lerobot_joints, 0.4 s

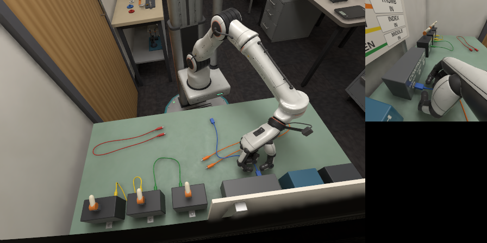R joints -16 29 85 -76 79 130, 767 3 26, 56 -11 -82, -21 -98 -1, 11, tips 24 44 155, 25 90 157, 9 62 105, -14 57 93, -30 55 84. Torso joints 287. Base. Camera 927 -283 748, -56 8 -82, 27 96 -9
{"j1.pos": -16.0, "j2.pos": 29.2, "j3.pos": 85.3, "j4.pos": -75.6, "j5.pos": 79.4, "j6.pos": 130.1, "grip.pos": 8, "thumb_x.pos": 24.4, "thumb_y.pos": 43.5, "thumb_z.pos": 154.9, "index_x.pos": 24.9, "index_y.pos": 90.0, "index_z.pos": 156.8, "middle_x.pos": 9.2, "middle_y.pos": 62.0, "middle_z.pos": 104.8, "ring_x.pos": -13.9, "ring_y.pos": 57.2, "ring_z.pos": 93.5, "little_x.pos": -30.1, "little_y.pos": 55.4, "little_z.pos": 84.3, "t1.pos": 287.1, "forward.pos": 0.0, "left.pos": 0.0, "turn_left.pos": 0.0}

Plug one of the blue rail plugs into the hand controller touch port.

{"j1.pos": -15.9, "j2.pos": 29.2, "j3.pos": 85.3, "j4.pos": -75.6, "j5.pos": 79.4, "j6.pos": 130.0, "grip.pos": 2, "thumb_x.pos": 24.4, "thumb_y.pos": 48.5, "thumb_z.pos": 154.9, "index_x.pos": 25.9, "index_y.pos": 82.7, "index_z.pos": 156.9, "middle_x.pos": 9.2, "middle_y.pos": 62.1, "middle_z.pos": 104.6, "ring_x.pos": -13.9, "ring_y.pos": 57.3, "ring_z.pos": 93.4, "little_x.pos": -30.5, "little_y.pos": 55.3, "little_z.pos": 84.4, "t1.pos": 287.1, "forward.pos": 0.0, "left.pos": 0.0, "turn_left.pos": 0.0}
